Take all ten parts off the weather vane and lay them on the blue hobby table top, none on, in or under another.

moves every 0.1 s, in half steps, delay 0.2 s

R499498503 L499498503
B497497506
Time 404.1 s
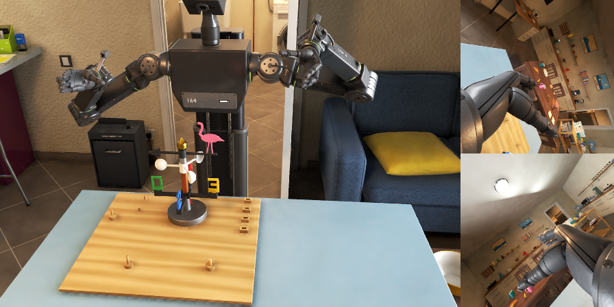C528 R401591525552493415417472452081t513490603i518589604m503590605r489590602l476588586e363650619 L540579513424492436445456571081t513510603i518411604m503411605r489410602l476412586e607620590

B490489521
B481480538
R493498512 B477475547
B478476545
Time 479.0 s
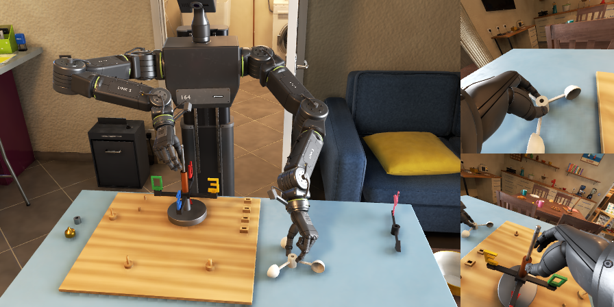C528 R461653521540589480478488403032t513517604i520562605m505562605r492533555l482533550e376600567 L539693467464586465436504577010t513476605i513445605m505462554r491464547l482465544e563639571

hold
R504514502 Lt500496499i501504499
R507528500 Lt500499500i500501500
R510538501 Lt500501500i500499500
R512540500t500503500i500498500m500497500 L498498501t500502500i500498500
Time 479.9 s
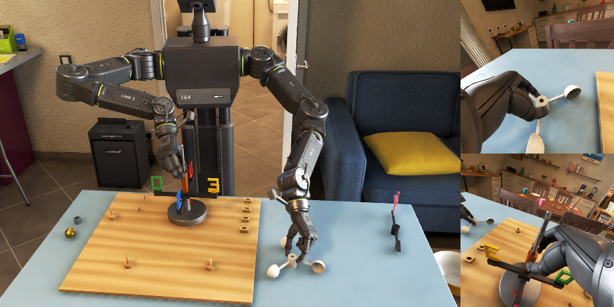C528 R463660520540589480479488403023t513521604i520557605m505557606r492533555l482533550e378604565 L539694467464586465436504577014t513478605i513442605m505462554r491464547l482465544e563639571

Rt500507498i500499499m500498498r500500497l501500498 L506434532i500496500m500500505r500501504l500501503
Ri500497499 L498426552m500500505l501503503e557468530
Rr500500498l501500498e502496499 L484424577m500501504r500500502l500501503
R498500501i500498500m500497500r500500498l500500498 L472424600l500501503
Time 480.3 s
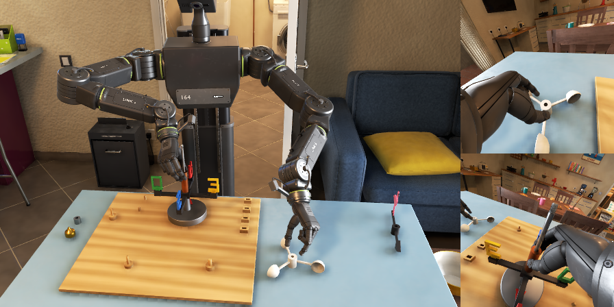C528 R464662520540589480478488403015t513526604i520554605m505553604r492534553l482533549e379606565 L540686470464586465436505577023t513485605i512437605m505463558r491466551l482466546e567636573

Rt500506498m500497499r500500498l500500498 L463426612r500500502
R498498501t500507498r500500498l500500498 L461428616m500500501r500500502
R498486501i499497500m500496499r500500498l500500498 L465436604t499499500
R498468501l500501498 L470448586
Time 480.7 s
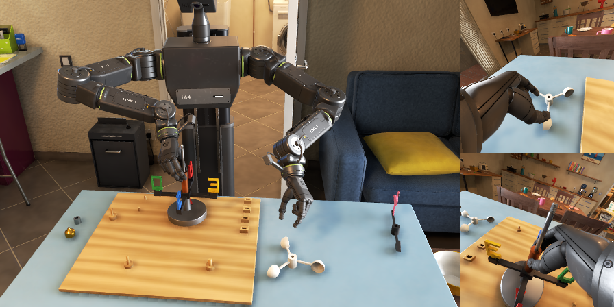C528 R464662520540589480478488403015t513526604i520553605m505553605r492533551l482533546e379606565 L536674485464586464436505577023t513486605i512436605m505464562r491466553l482467549e579632580

R498444501r500501498 L482466557t500499500r500500501
R498426501t501507498i500498499e494456509 L489482531
R499410503e493448512
R499400503e493442514
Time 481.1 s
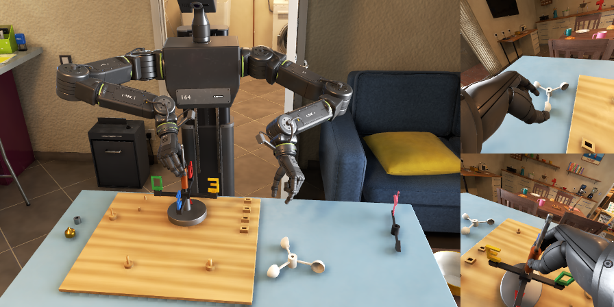C528 R464657520540589480478488403014t513526604i519553605m505552605r492534549l482534544e378604565 L533666497464586464436505577023t512485605i512436605m505464562r491466555l482467550e585629587

R499396503r499501499l500501499e494442516
R499392503e495442518
R499392503e498444518
R499392503e498448518
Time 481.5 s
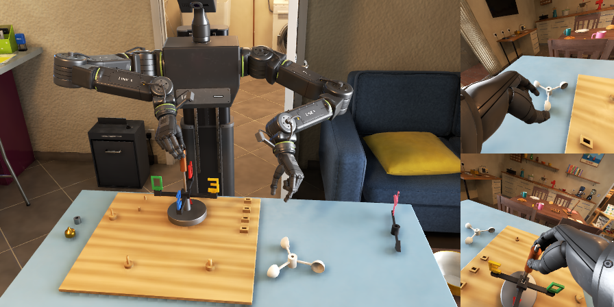C528 R464642520540589480478488403014t513526604i520553605m505552605r492535548l482534544e377595567 L532666498464586465436504577023t513485605i512436605m505464562r491466555l482467550e586628587

R499400503e499454517
R499412503e501460516
R499440503
hold
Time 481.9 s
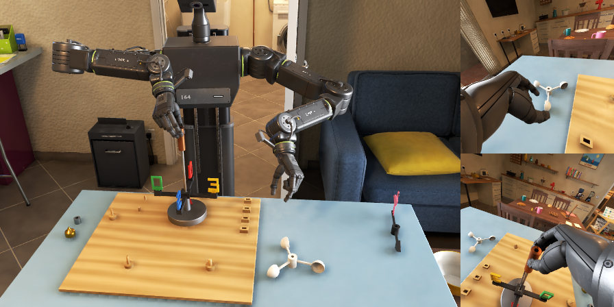C528 R464625520540589480478488403014t513526604i520553605m505552605r491535548l482535543e377587570 L532666498464586465436504577023t513485605i512436605m505464562r491466555l482467550e586628587

hold
hold
hold
hold
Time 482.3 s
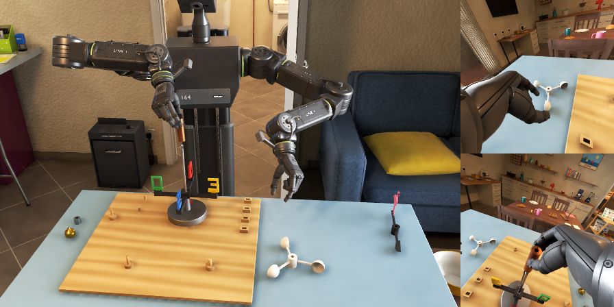C528 R464620520540589480478488403014t513526604i520553605m505552605r491535548l482535543e377583572 L532666498464586465436504577023t513485605i512436605m505464562r491466555l482467550e586629587

hold
L498498504
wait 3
R470496491499502498500 Lt500504500i500496500
R438494478499506498500
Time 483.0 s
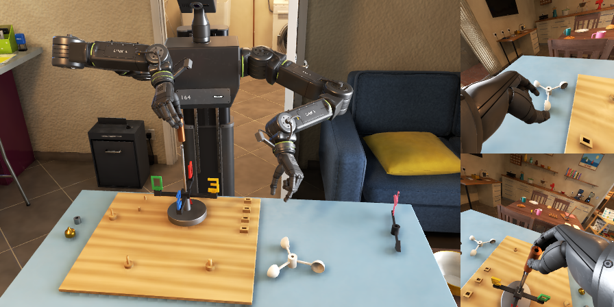C528 R464620520540589480478488403014t513526604i520553605m505552605r491535548l482535543e377583572 L532666498464586465436504577023t513485605i512436605m505464562r491466555l482467550e586629587

R401494464500510500500 L497498502
R378494455500512500500e432526549
R366502451500514500500e431530555
R362512449500516500500e435534554
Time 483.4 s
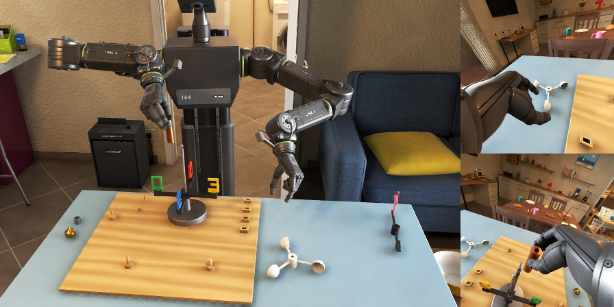C528 R454619516540589479475488404014t513526604i520553605m505552605r491535548l482535543e372586575 L532666498463586465436504577028t513488605i512433605m505464562r491466555l482467550e586629587

R363528451498516501500e443540551
R366542451498516501500e450546547 L499498506500502500500
R371558452498514501500e458546542 L481494519500508500500
R375568455500514500500e465544537 L462486537501516502500
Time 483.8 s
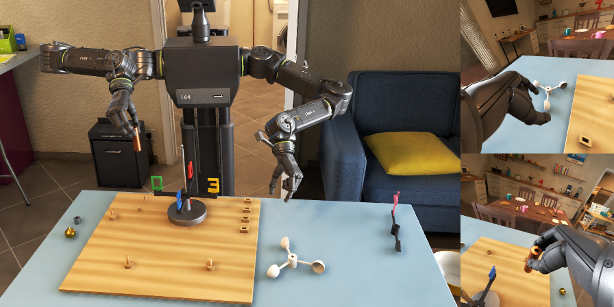C528 R432622508538589476468488406014t513526604i520553605m505552605r491535548l482535543e361591584 L532666498464586465436504577028t513489605i512432605m505464562r491466555l482467550e586628587

R379576457500514500500e474542529 L436480556499526503500
R382580458500516500500m500495498r500501500e479538526 L420474571501532504500e512488511
R382582458498516501500e484534520 L409472581502538506500e507488507
R383582456498516501500 L404470584502540506500e504490502
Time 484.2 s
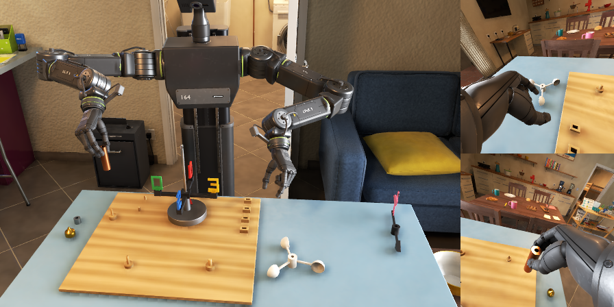C528 R412633501537589473461489409014t513526604i520553605m505552605r491535548l482535543e355598591 L525664504460586469444504582028t513489605i512432605m505464562r491466555l482467550e587628588

R383584456498516501500 L404470587502542506500e503492501
R387586459498516501500 L404470587500542507500e497494495
R399594463498516501500 L404470587500542507500
R415602469498516501500 L402472585500542507500
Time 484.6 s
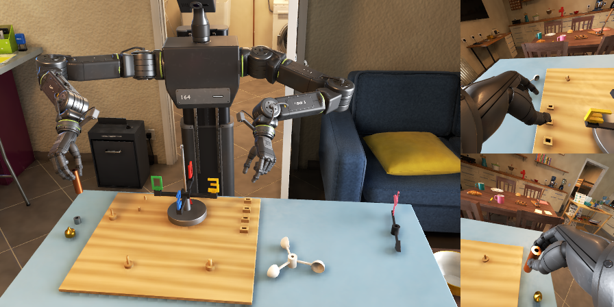C528 R393647494534589470453489412014t513526604i520553605m506552605r491536548l482535543e352603594 L510659518452585478462502593028t513489605i512432605m505464562r491466555l482467550e588626589

R439610480500514500500 L398476581502542506500
R461614487500514500500 L392482573502542506500
R480616494500514500500 L386494562502542506500e455512448
R494614499498514501500 L382504550500540507500
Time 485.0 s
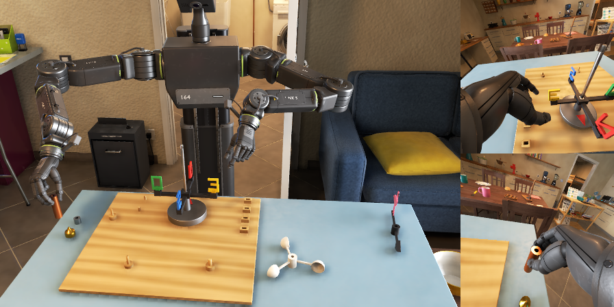C528 R379663489532589467446489417014t513526604i520553605m506552605r491536548l482535543e353608593 L494655531446583490484501599028t513489605i512432605m505464562r491466555l482467550e586626587

R501596502498512501500 L396510534500534507500
R506572501e518530476 L415514524501528504500
R504550502e514518481 L447510513501518504500
R505534504500502500500
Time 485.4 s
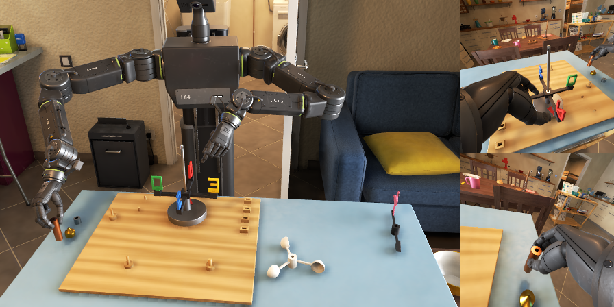C528 R377681488529589465440488421014t513526604i520553605m506552605r491536548l482535543e355615589 L477656539442582502504500600028t513489605i512432605m505464562r491466555l482467550e578629579

R502520503
hold
R504502502
hold
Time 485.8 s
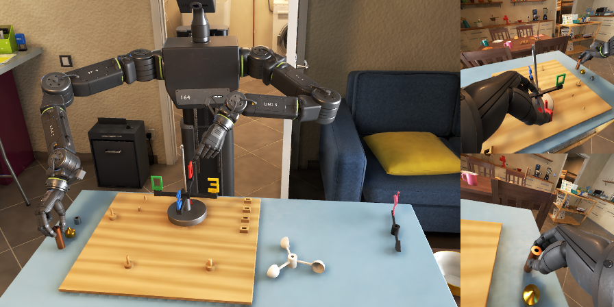C528 R377687488529589465439488421014t513526604i520553605m506552605r491536548l482535543e357618587 L472657541441581506510500599028t513489605i512432605m505464562r491466555l482467550e574631576

hold
hold
hold
hold
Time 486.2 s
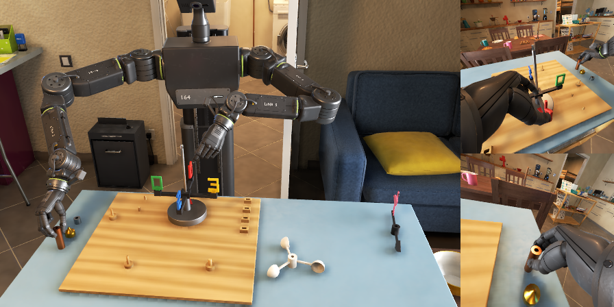C528 R377687488529589465439488421014t513526604i520553605m506552605r491536548l482535543e357618587 L472657541441581506510500599028t513489605i512432605m505464562r491466555l482467550e574631576

hold
L503500501
hold
Rt500506499m499495498
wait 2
Rt500503499i500499500m500498499 L495514503
Rt500500499i500500501m501500500 L487528506
Rt500499500i500501500m501501500 L484536508500502500500
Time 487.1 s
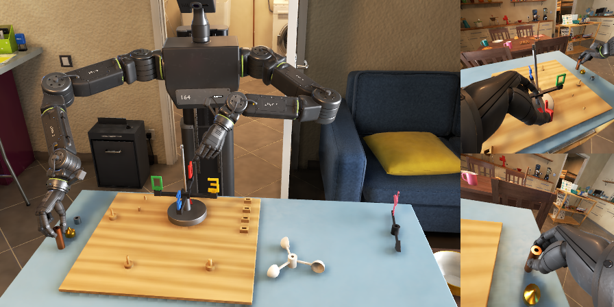C528 R377687488529589465439488421014t513526604i520553605m505552605r491536548l482535543e357618587 L472657541441581506510500599028t513489605i512432605m505464562r491466555l482467550e574631576

R501498502t500498500i500502500m500502500 L484534505t500496500i500503500
Rt500498500i500503499m500502500 L484532505t500494500i500505500
R499492503t500497500i500503500m500503500 L488530503i500505500
R497474507t500493500i500507500m500508500r500500501l500500501 L491522504t500495500i500505500
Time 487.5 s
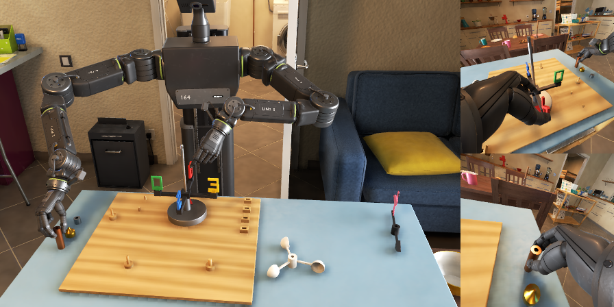C528 R377687488529589465439488421017t514524604i520554605m506554605r491536548l482535543e357618587 L470662541441581506511500599028t513488605i512433605m505464562r491466555l482467550e572635576

R494454509t499493500r500500503l500499504 Lt500495500i500505500
R497434509r500499503 Lt500495500i500505500
R502420506i500502500r500498506l500499502 Lt500495500i500503500
R517404501l500500501 Lt500496499i501505499l501500500
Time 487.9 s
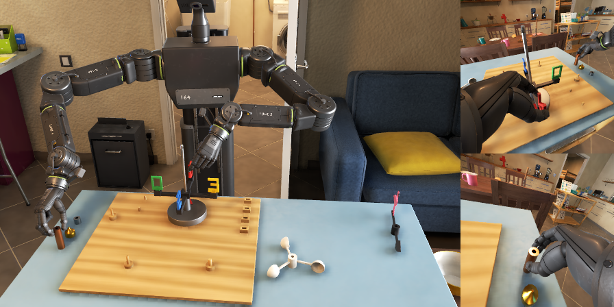C528 R377684489529589465439488421029t513519604i520560605m506560605r491536549l482534544e356617588 L468666541441581507511500599018t513482605i513439605m505464562r491466555l482467550e571637575

R531394496l500500501 Lt500493498i501509498m500500497r500500498l501499498
R536400493r500500502
R533418495l500500501e504470495 Lt501491498i501509498r500500498
R522446497l501500501e506476491 L502488503m500500497r500500498l500500498
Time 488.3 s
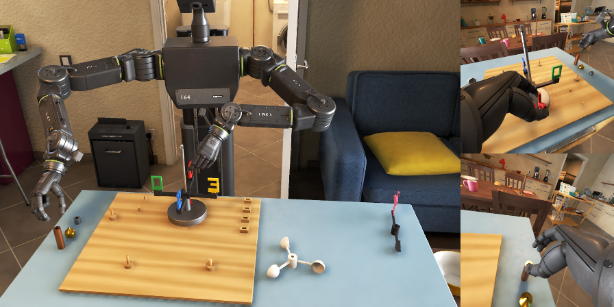C528 R378671489528589464439488421034t513516604i520562605m506562605r491534554l481534547e354612591 L467666542441581506511500599016t513481605i513440605m506464562r491466555l482467549e571638575

Rl501500501e504484495 L502476503r500500498
R506488501 L501462502t501491498m500500497r500500498l500500498e500474488
Rl500500501 L501454502
L501450502m500500497r500500498l500499498
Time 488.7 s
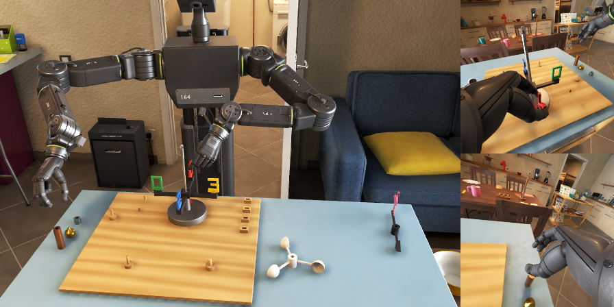C528 R382660488528589465439488421034t513516604i520562605m506562605r492534555l482533548e354608590 L468665542441581506511500599016t513480605i513441605m506463558r492466552l482467547e571637575

L502450503
L502462503
Lm500499499r500499499
hold
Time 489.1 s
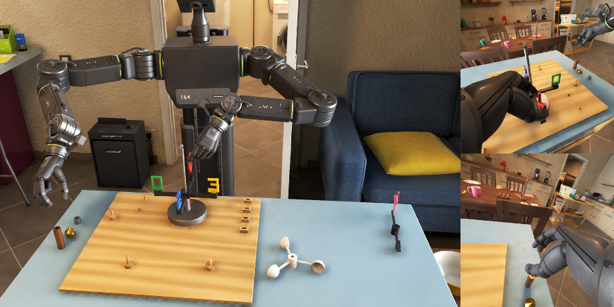C528 R382660488529589465439488421034t513516604i520562605m506562605r492534555l482533549e354608590 L468658541441581506511500599016t513480604i513441605m506463555r492466550l482466545e571632573

L501496502
hold
hold
hold
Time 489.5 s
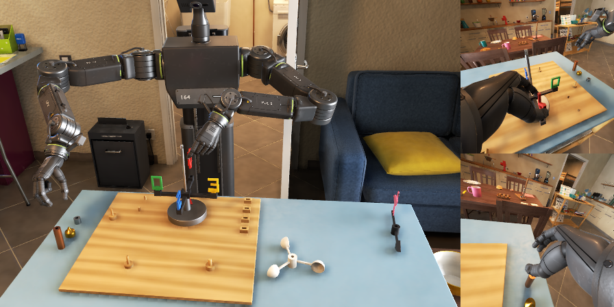C528 R382660488529589465439488421034t513516604i520562605m506562605r492534555l482533549e354608590 L468655542441581506511500599016t513480604i513441605m506463554r492465549l482466544e571631573

R502498503
R505496504
hold
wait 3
Rt500499501i500502501
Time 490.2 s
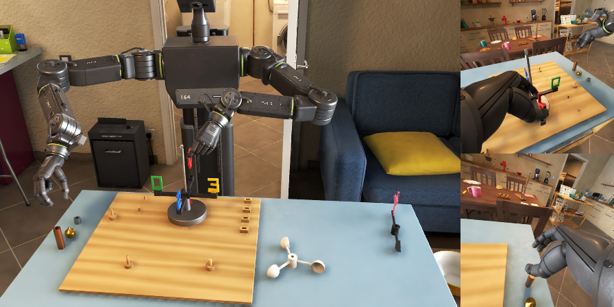C528 R382660488529589465439488421034t513516604i520562605m506562605r492534555l482533549e354608590 L468655542441581506511500599016t513480604i513441605m506463554r492465549l482466544e571631573

Rt500494502i499508502m499493497
Rt500484501i496518501m499482483
Rt500478499i494522498m499476467
Rt500479498i494519497m500482462
Rm500493476
Rm501499490
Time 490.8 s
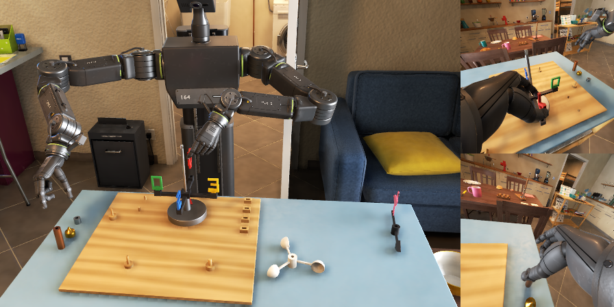C528 R382660488529589465439488421050t512499605i516582606m504540581r492534555l482533549e354608590 L468655542441581506511500599016t513480604i513441605m506463554r492465549l482466544e571631573

Rm501500496
hold
hold
hold
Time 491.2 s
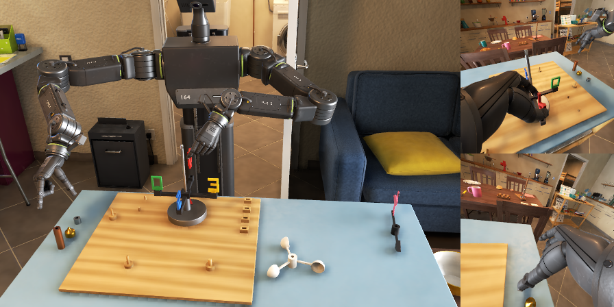C528 R382660488529589465439488421061t513490603i513589604m505537563r492534555l482533549e354608590 L468655542441581506511500599016t513480604i513441605m506463554r492465549l482466544e571631573

Rt500509501i499490501l500499501 L520488494493510493500
Rt500515501i499485501 L540478484484520487500
Rt500515501i500484501 L557470475478528481500
Rt500512500i500487500 L567472471474532479500
Rt500506500i500493500 L571476470473534477500
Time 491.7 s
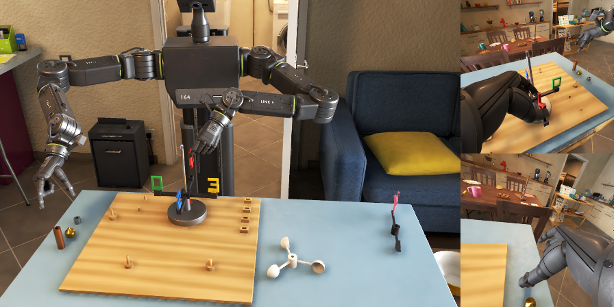C528 R382660488529589465439488421050t513497604i512580605m506537562r492534555l482533550e354608590 L470654540444583506515503599016t513480604i513441605m506462554r492465549l482466544e572629574

Rt500503500i500498500 L573482469473536477500
Rt500507500i500495500m500500499r500500499l501500499 L573490469473536477500e541458538
Rt500501500i500499500m499500500r500500501l501500500 L574498466473536477500
Rt500501500i500497500r501500500 L572506468473536477500
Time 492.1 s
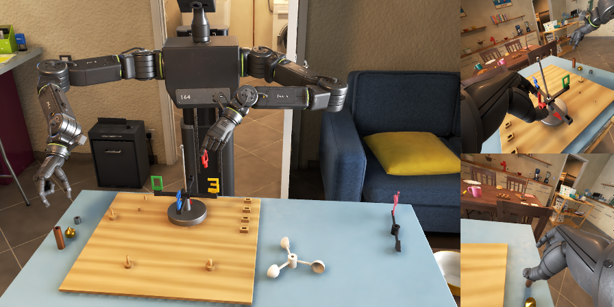C528 R382660488529589465439488421033t513508604i512569605m506537562r492534555l482532550e354608590 L481650535455589503534514593016t513480604i513441605m506462554r492465549l482466544e580622579

Rt500499500i500501500m500500501r500500501 L573514469473536477500
Rt500501500 L571522470473534477500
Rt500501500 L570530471471534478500
L565534472471536478500
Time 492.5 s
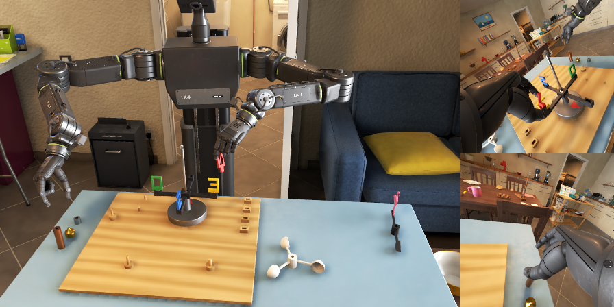C528 R382660488529589465439488421029t513510605i513567605m505537562r492534556l482532550e354608590 L492651529467594497554522581016t513480604i513441605m506462554r492465549l482466544e586617585

L564538473473536477500
L564540473473536477500
L565540475473536477500
L566540474472536475500
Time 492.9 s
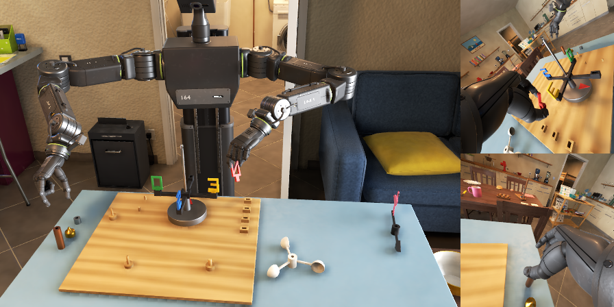C528 R382660488529589465439488421029t513511605i512567605m505537562r492534556l482532550e354608590 L503657524476596488571526565016t513480604i513441605m506462554r492465549l482466544e590617589

R505498504 L566540474472536475500
R528494510499494496500 L565540475472536475500
R557490518499486491500 L565542475473536477500
R592486528500478486500 L565542475471536478500
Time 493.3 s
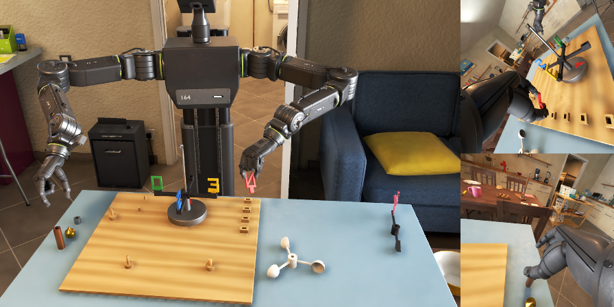C528 R383660488529589465439488421029t513511605i512567605m505537562r492534556l482532550e354608590 L514663518485596477586524545016t513480604i513441605m506462554r492465549l482466544e591618592

R616482535501472483500 L565544475470536476500
R630480539500470481500 L560548475470534476500
R636480540499468479500e511496483 L553554480472534475500e493522497
R638482539500466478500e516494477 L542558484473534477500e491522494
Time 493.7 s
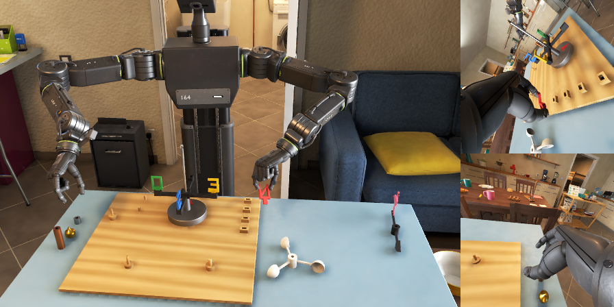C528 R395658491537587468447491416029t513511605i512567605m505537563r492534556l482532550e354608590 L524670513491593465595519524016t513480604i513441605m506462554r492465549l482466544e592622593

R639484538499466477500e521494470 L531562489473536477500t502491498r500499499
R640490535499466477500 L518562495476532478500
R641500530499466477500 L512560500478528481500
R642514524500466478500 L506556501484518487500
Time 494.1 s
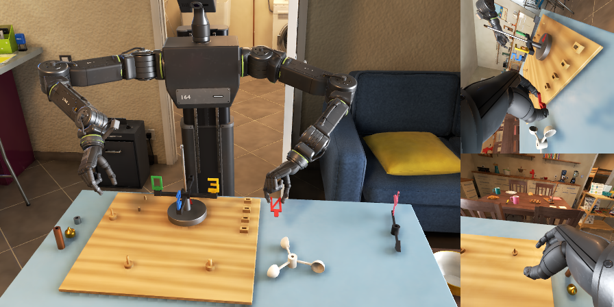C528 R417655496552582475462496408029t513511605i513567605m505537563r492534556l482532550e356607587 L531679510494588452600509503016t513480604i513441605m506462554r492465549l482466544e591626593

R637524516500466478500 L501550502
R621530510500470481500e552526445 L499548503
R599530505499476484500e549522451 L499548503
R563522505500486488500 L499546503
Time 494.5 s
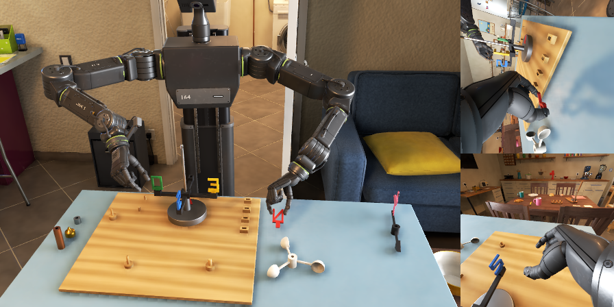C528 R440656500565575485479499402029t513511605i513567605m505537563r492534556l482532550e362610579 L533688509494583444600500490016t514480604i513441605m506462554r492464548l482466544e589630593

R533512503 L499542503t499491498
L499528503
L499516503
hold
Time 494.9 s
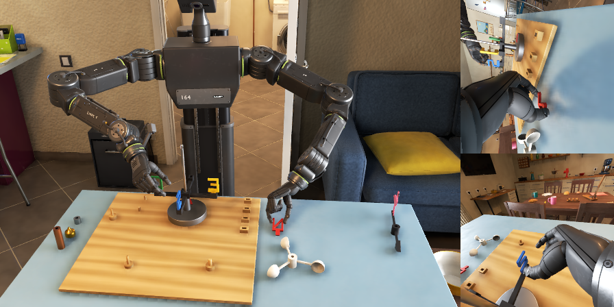C528 R453660500571570492489500401029t513511605i513567605m505537563r492534556l482532550e368613574 L533696509494583444599500490016t514480604i513441605m506462554r492464548l482466544e588634592

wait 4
R498500501
hold
Lt502491498i501509498
hold
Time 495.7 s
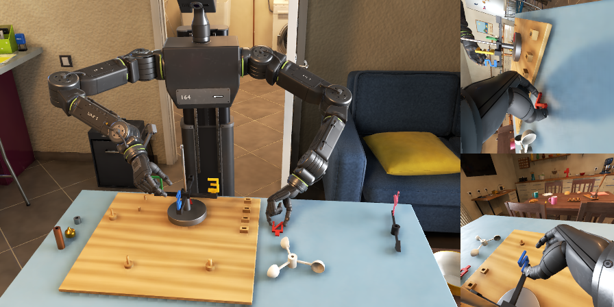C528 R453660500571570492489500401029t513511605i513567605m505537563r492534556l482532550e368613573 L533698509494583444599500490016t512480604i513440605m506462554r492464548l482466544e587635592

hold
R510522501 Lt501496499i500505499
R522542500 Lt500500501i501500500
R529556498 Lt500501500i500499500
R529554498t500503500i500497500 Lt500502500i500498500
R528550499t500505500i500495500 L499498503t500502500i500498500
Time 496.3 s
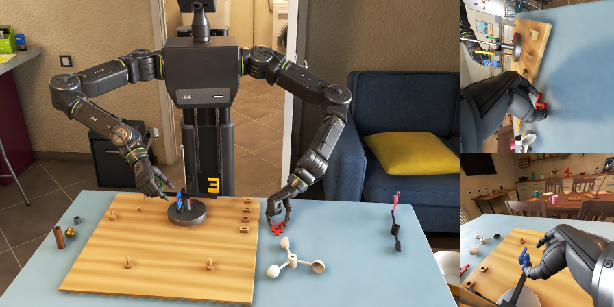C528 R455664500571570492489500401029t513511605i513567605m505537563r492534556l482532550e369615572 L533698509494583444599500490017t512481605i512440605m506462554r492464548l482466544e587635592

R523542499 L501494504t500503500i500497500
R516528502t500505500i500495500 L500474514t501509500i501491500m500501503r500500501l500501502
Rt500504500i500495500 L502450525m500500505l500501503
R502504503t500504500 L509428539500502500500t501506500i500495500m500500505r500503504
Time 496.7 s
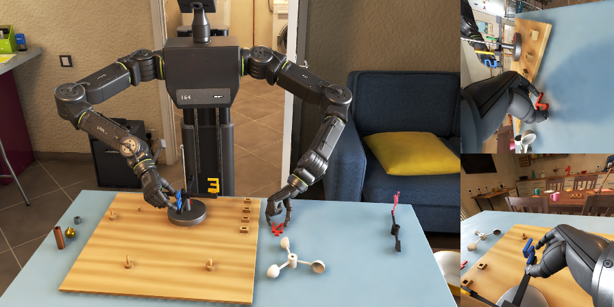C528 R460672499571570493489500401023t513515605i513563605m505537563r492534556l482532550e373622570 L533698509494583444599500490021t512483605i512437605m506463554r492464548l482466544e587635592

Rt500504500i500496500 L518416553m500500505r500501503l500500503e538446544
Rt500502500i500498500r500500499 L530406569i500501500m500501504
Rt500506499i501494499m500500498r500500498l500501499 L541400578r500500502
Rt500507498i501492498m500500497r500500497l500500498 L540408576t500499500l501500501
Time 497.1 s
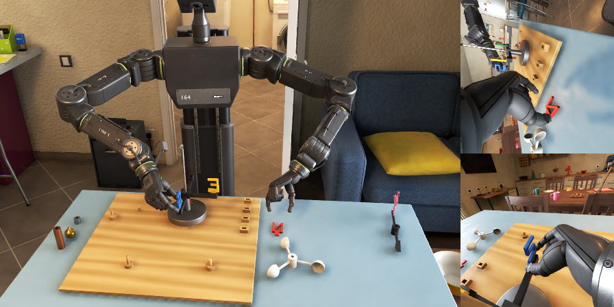C528 R460673499571570492489500401018t513518605i512560605m505537562r492534556l482532550e373623570 L535687515494582444599500489031t513491605i512431605m506463560r492466552l482467548e592629597

R499496503t500508498i501491498 L535422565r500500502
R499488503m500500497r500500497l500500498 L522450545r500500502
R499476503m500500497l501500498 L511472524l500500501
R498464501t501508499r500500498
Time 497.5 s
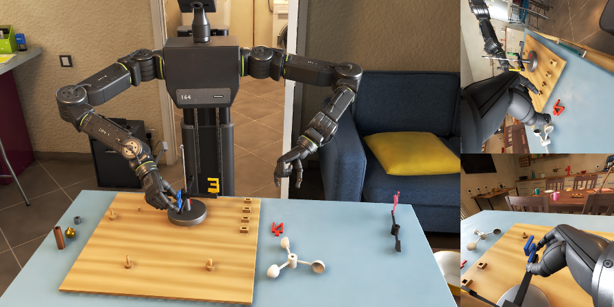C528 R460673499571570492489500401017t512519604i513559605m505537560r492534553l482533548e374623570 L542673526494582444599500489030t513490605i513431605m506464562r492466554l482467549e599620609

R498456501m500500497r500500498l501501498 Ll500501501
R498450501e494464499 Lr500500501
R499448503e498462497
R499462503m500500498r500501498l500500499
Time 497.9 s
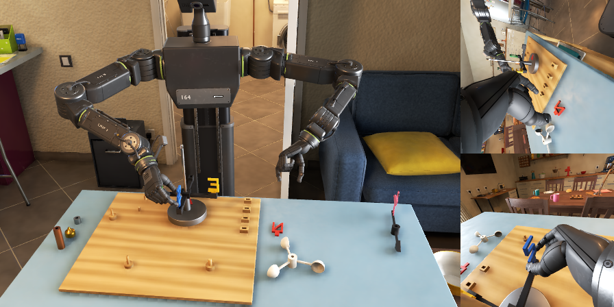C528 R460668499571570492489500401017t512519604i513559605m506537556r492534551l483533546e373621570 L542671528494583444599500489030t513490605i513431605m506464562r492466555l482467550e600618613

R499478503
hold
hold
Rr500501499l500501499
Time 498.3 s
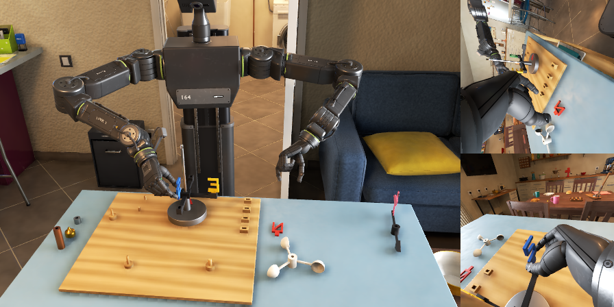C528 R461662499571570492489500401017t512519605i513559605m506537554r492534549l482534545e372616570 L543671528494583444599500489030t513490605i513431605m506464562r492466556l482468550e600619613

hold
hold
hold
L497498502
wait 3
R472492511496496512500 Lt500499500i500501500
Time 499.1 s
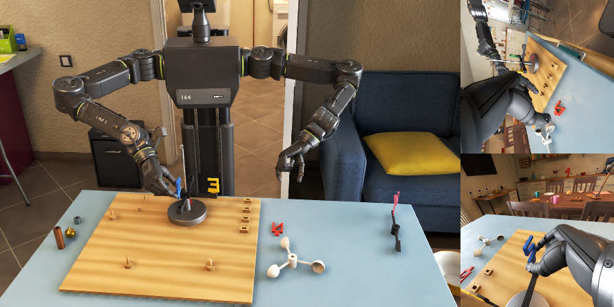C528 R461662499571570492489500401017t512519605i513559605m506537554r492535548l482535544e372616570 L542671528494583444599500489030t513490605i513431605m506464562r492466556l482468550e600619613

R447488520494490523500
R421484532492486536500
R408486538491484542500
R400492541490484547500e454446547
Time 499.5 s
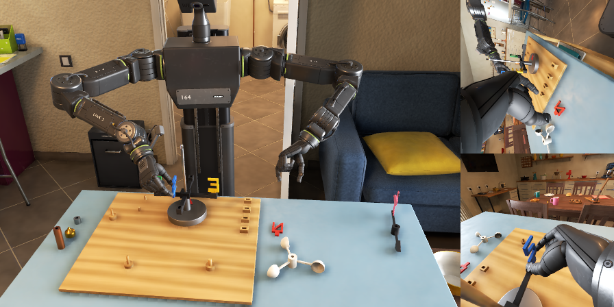C528 R456661501566575493492497400017t513519605i513559605m506537554r492535548l482535544e370614571 L542671528494583444599500489029t513489605i513432605m506464562r492466556l482468550e600619613

R399498542490482547500e454452551
R397504540490482547500
R399510542490482547500
R400516541491482549500
